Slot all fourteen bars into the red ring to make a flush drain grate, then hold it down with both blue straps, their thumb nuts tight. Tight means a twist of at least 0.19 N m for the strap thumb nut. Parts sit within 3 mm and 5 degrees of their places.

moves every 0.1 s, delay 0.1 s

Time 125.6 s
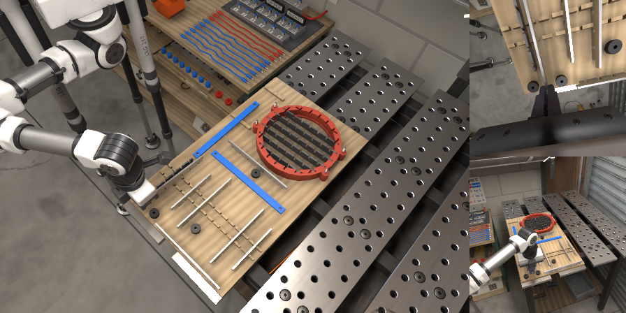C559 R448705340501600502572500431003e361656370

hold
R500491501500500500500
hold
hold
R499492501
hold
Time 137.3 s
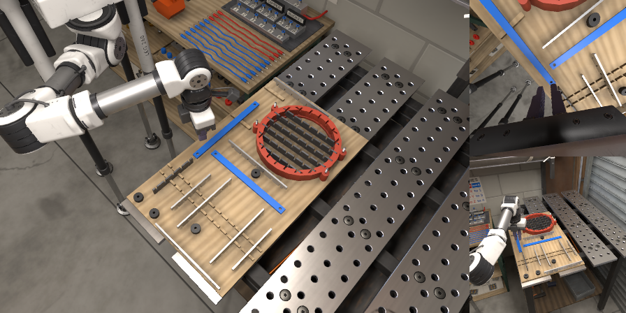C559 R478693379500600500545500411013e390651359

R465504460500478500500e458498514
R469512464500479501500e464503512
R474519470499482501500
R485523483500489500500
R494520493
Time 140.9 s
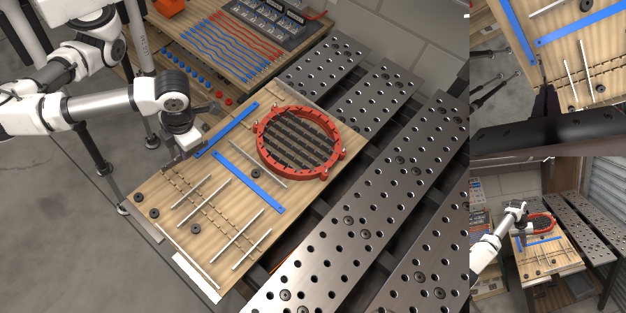C559 R478690369500600500554500416003e388645361

R547499520500521500500
R548500520500521499500
R548499520500521499500e550497497
R547499521500521499500e551505497
R547500521500520500500e551502502
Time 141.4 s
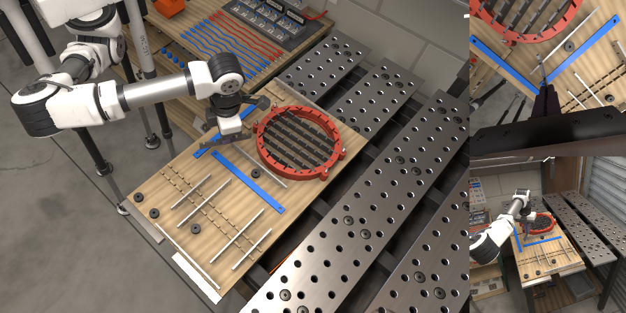C559 R502690380500600501519501402003e414641360

R548500520499520500500e549495508
R548500520499521499500
R548499520499521499500e548502511
R547500520500521499500e549510511
R547500520500521499500e548508515
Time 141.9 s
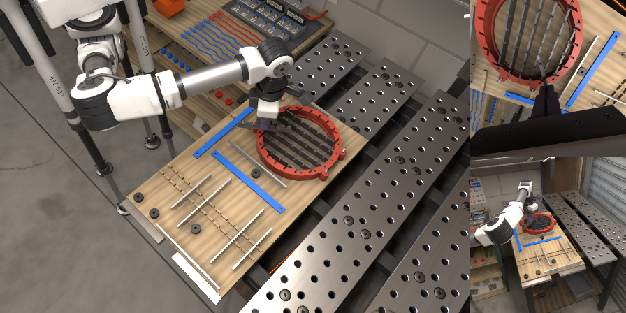C559 R527690391500600500481500402003e440641365

R547500520500521499500
R547500521499520500500
R547501521499520500500
R547504520500520499500
R541512517500519499500
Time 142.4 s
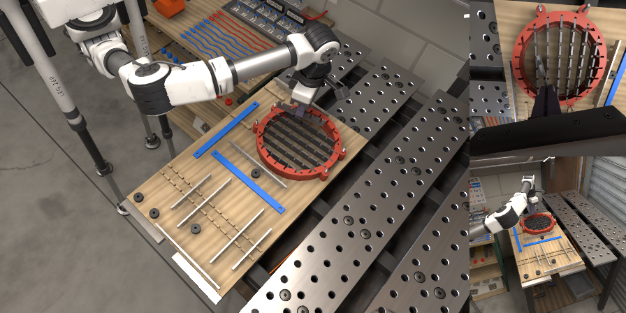C559 R552691402499600500446500416003e465642379

R533520513500516499500
R520522508500509499500
R508519502
R500511499
R499504499500500500500
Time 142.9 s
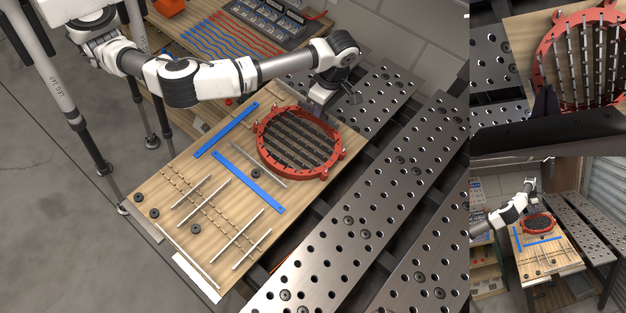C559 R561700406500600500434500425003e473647384

hold
hold
R500499500
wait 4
R500501500
R500502500
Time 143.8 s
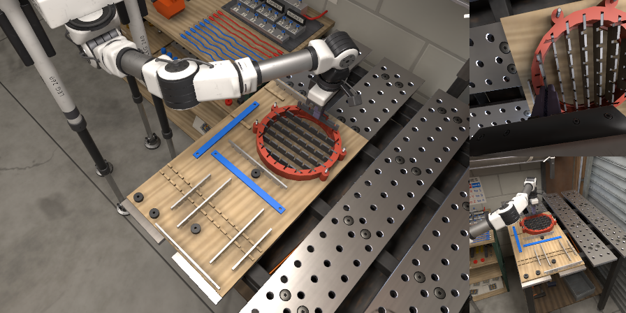C559 R561700406500600500434500425003e473647384

R499505500
R499508500
R500510500
R500511500
R500510500
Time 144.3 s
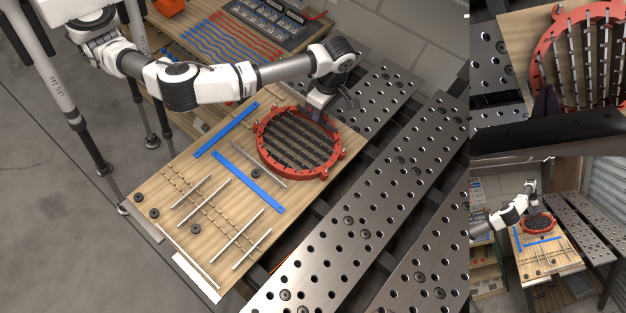C559 R561704406500600500434500425003e473649383

R500509500
R500508500
R500506500
hold
hold
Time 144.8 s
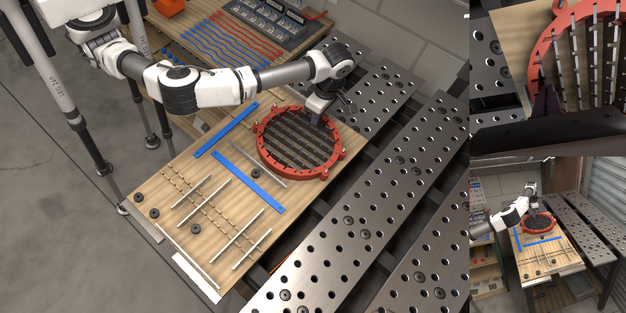C559 R561708406500600500434500425003e473651383

R500501500500500500510
R500501500500500500505
hold
hold
hold
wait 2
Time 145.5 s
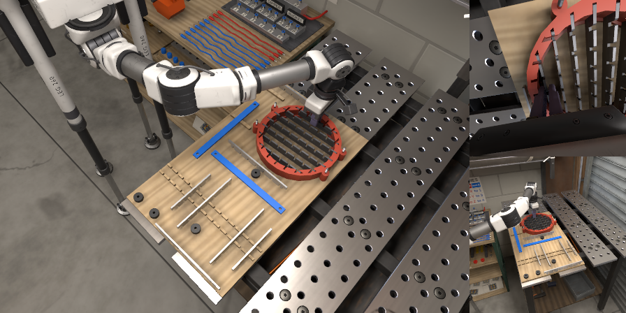C559 R561708406500600500434500425007e473651383

hold
R500490500
R500479501
R498468509500501500500
R495465519500502500500
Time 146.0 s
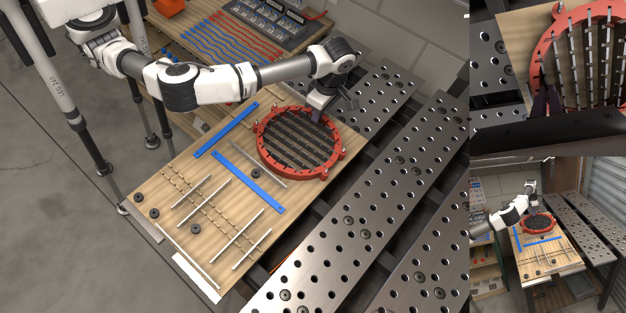C559 R561700408500600500434500425007e473647384

R491475533500503500500
R488491542499504500500
R489509540500504500500
R492520532
R495523518
